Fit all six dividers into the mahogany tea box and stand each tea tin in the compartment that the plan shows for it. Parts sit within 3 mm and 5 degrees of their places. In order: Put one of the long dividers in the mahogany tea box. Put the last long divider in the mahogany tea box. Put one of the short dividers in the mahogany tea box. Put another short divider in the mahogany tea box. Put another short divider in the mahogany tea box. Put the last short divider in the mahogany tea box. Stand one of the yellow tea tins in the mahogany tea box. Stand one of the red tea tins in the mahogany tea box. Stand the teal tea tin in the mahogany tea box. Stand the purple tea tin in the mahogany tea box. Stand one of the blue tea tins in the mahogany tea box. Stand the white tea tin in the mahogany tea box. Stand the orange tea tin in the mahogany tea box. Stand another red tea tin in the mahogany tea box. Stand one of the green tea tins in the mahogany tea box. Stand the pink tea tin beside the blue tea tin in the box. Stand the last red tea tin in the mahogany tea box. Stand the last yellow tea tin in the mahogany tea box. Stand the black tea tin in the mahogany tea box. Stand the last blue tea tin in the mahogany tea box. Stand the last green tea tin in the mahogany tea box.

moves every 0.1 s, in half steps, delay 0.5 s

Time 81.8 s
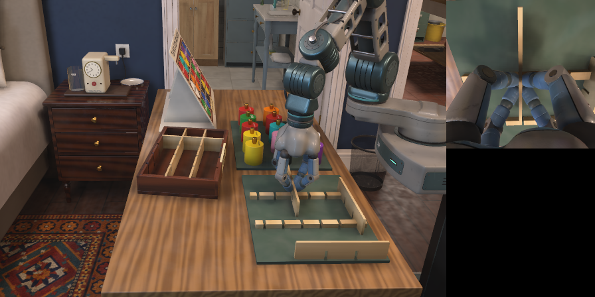C525 R547631487500600500571500429012t500484655i515500655m500515655r484500655e584519528

hold
hold
hold
hold
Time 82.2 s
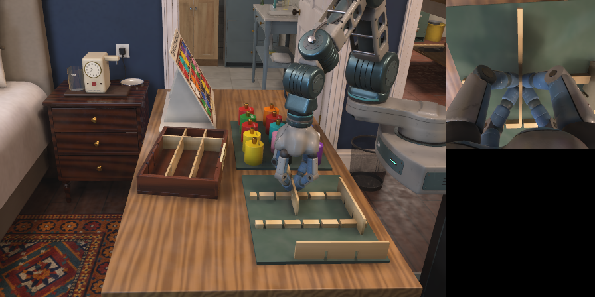C525 R547631488500600500571500429007t500486654i513500654m500513654r487500655e584519528

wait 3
R500494500
R500490500
R500484500
R500478500
R498470500
R498462500
R500456500
R500452500
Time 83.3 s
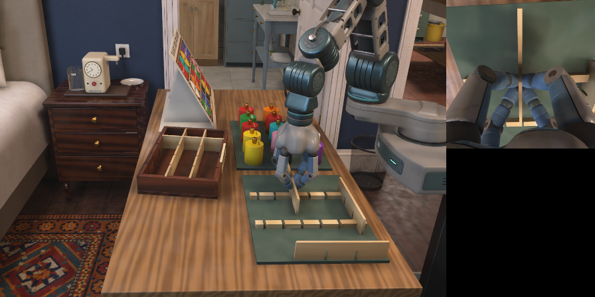C525 R547629488500600500571500429007t500486654i513500654m500513654r487500655e585519529

R500458500
R500470500
R500486500
R500496500
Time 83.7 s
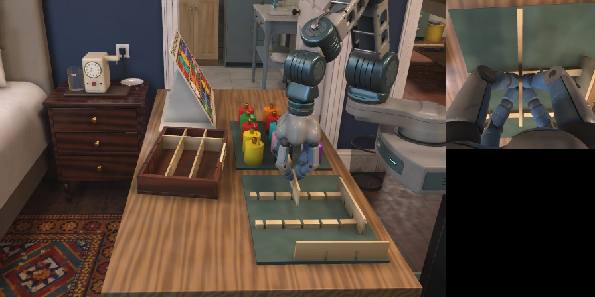C525 R547622488500600500571500429007t500486654i512500654m500513654r487500655e588516532

hold
hold
R490498506500508500500
R476496513500516500500
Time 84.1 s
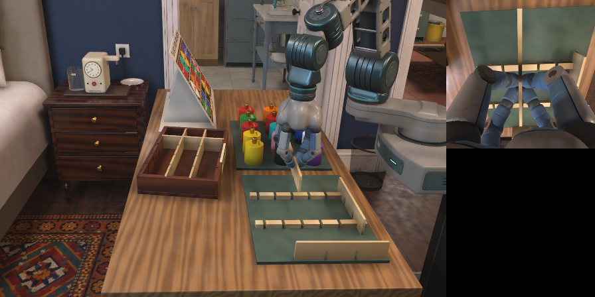C525 R547615488500600500571500429007t500486654i512500654m500513654r487500655e590515534

R462494519500526500500
R454492521500532502500
R453492525500536502500
R451492525500536500500
R449492525500536500500
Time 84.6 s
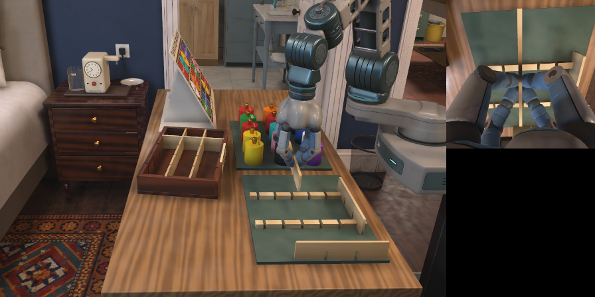C525 R546615489500600500568500427007t500486654i512500654m500513654r487500655e589515535

R451492525500536500500
R453490525500536502500
R451490525500536502500
R451492525500536500500
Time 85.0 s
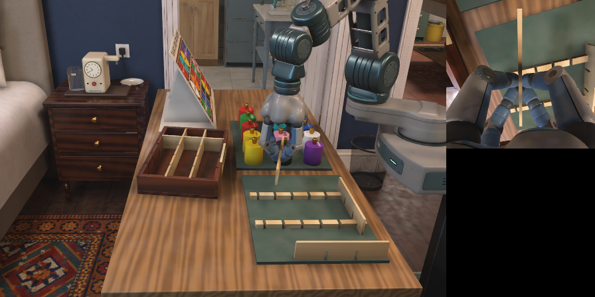C525 R535613494500600500546500411007t500486654i512500654m500513654r487500655e585516535

R449492525500536500500
R449494527500536500500
R449496531500536502500
R449502539500536502500i484500491m499483489
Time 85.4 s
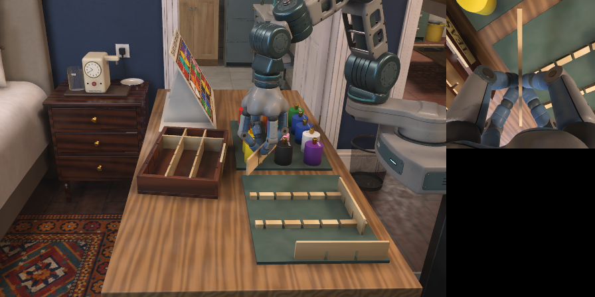C525 R524611500500600500520500402007t500486654i512500654m500513654r487500655e580518536

R447506543500536502500
R447508545500536500500
R447508547500536500500
R447508549500536502500
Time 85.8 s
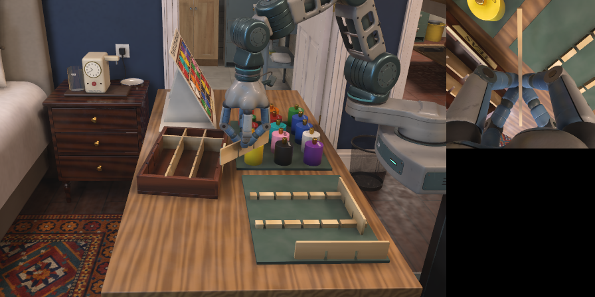C525 R514610505500600500497500400007t500486654i512500654m500513654r487500655e574520536

R447508551500536502500
R447510549500536500500
R445510547500536500500
R447510547500536502500
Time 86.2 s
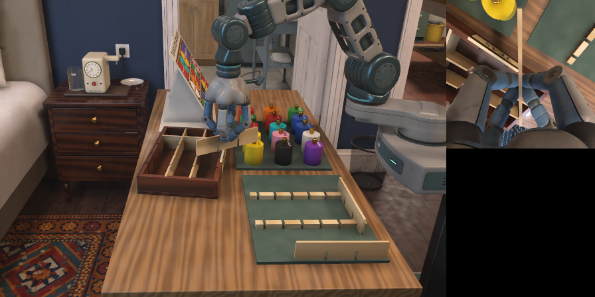C525 R503611514500600500470500405007t500486654i512500654m500512654r487500655e567524537

R449508547500536502500
R453510543500532502500
R461514535500526502500
R477516523500516502500
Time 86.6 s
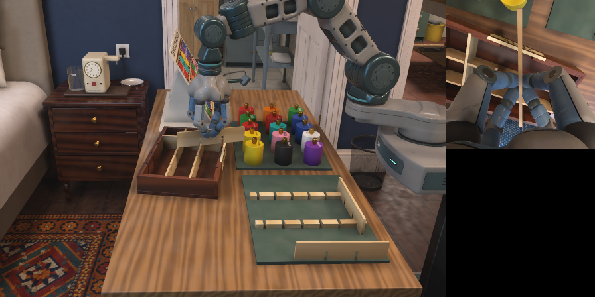C525 R492613525500600500445500416007t500486654i512500654m500512654r487500655e559531540

R490516510500508502500
R496514502
R498512500
hold
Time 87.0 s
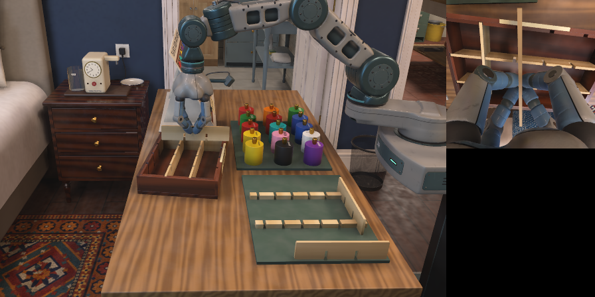C525 R481615535500600500426500432007t500486654i512500654m500512654r487500655e551538542

hold
hold
R500502498502500498500
R500504498i484499491m499483489r518499489
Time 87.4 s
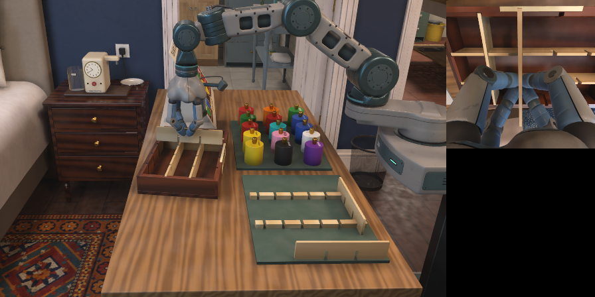C525 R479618537499600500423499437007t500486654i512500654m500512654r487500655e550540543

R500506498500500498500i484499491m499483489r518499489
R502506502500500498500i484499491m499483490r518499489
R500506502
R500508498i484499491m499483490r518499489
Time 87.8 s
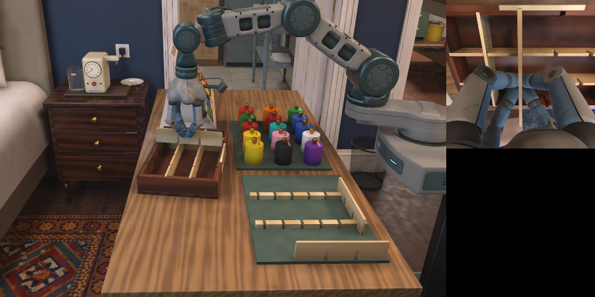C525 R479619537500600500423500437007t500486654i512500654m500512654r487500655e550540542

R500508500i484499491m499483489r518499489
R500510500i484499490m499483489r518499489
R500510500i484499490m499483489r518499489
R500510500i484499490m499483489r518499489
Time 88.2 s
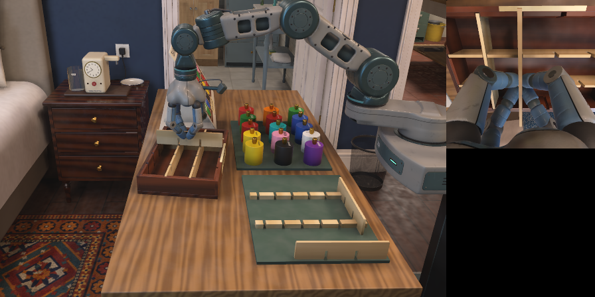C525 R479621537501600501423501437007t500486654i512500654m500512654r487500654e549541542

R500510500i484499491m499483490r518499489
R500510500i484499491m499483490r518499489
R500510500i484499491m499483490r518499489
R500510500i484499490m499483489r518499489
